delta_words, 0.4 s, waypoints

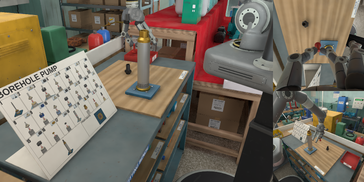R -13 314 1141, 5 100 -2, 91 -5 -41, 7, tips 0 -15 176, 30 104 172, 0 15 178, -30 98 175. Base. Camera 546, 0 47 88, 100 0 0

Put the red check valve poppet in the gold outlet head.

R right 45 up 85 near 32 tipright 1 close 7t500506498i500494502m500491497r500499500 B500500500
